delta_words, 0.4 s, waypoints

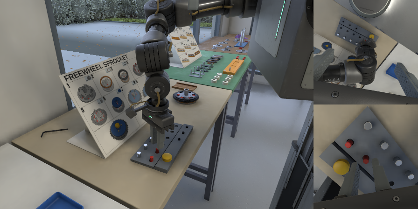R 2 428 563, 0 100 0, -58 0 82, 23. L 90 13 566, 0 100 0, -19 0 -98, 110. Base. Camera 1358, 0 45 89, 100 0 0

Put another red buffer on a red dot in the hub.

R down 19 tipaway 0 L near 1 B500500500
